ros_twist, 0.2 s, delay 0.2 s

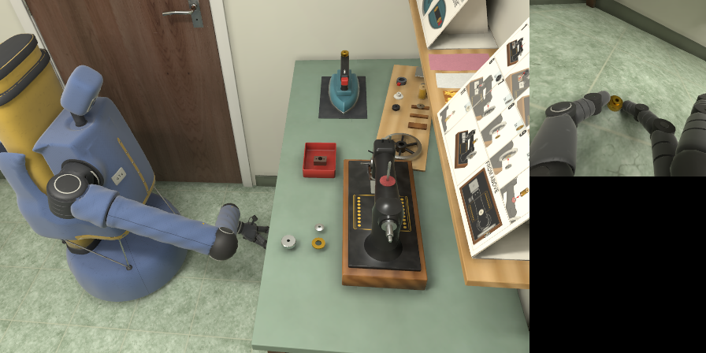R 685 164 24, 88 9 -46, 24 -93 28, 75, tips 0 -24 177, 15 127 155, -15 19 179. Base. Camera 1082 -1147 1801, -21 68 -70, 97 21 -9

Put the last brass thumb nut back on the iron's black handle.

twist: {linear: {x: 0.002, y: 0.001, z: 0.019}, angular: {x: 0.00, y: 0.00, z: 0.00}}
gripper: {position: 0.061}
thumb: {thumb_x: 0.000, thumb_y: 0.000, thumb_z: 0.000}
index: {index_x: 0.000, index_y: 0.000, index_z: 0.000}
middle: {middle_x: 0.000, middle_y: 0.007, middle_z: -0.005}
cmd_vel: {linear: {x: 0.000, y: 0.000}, angular: {z: 0.00}}
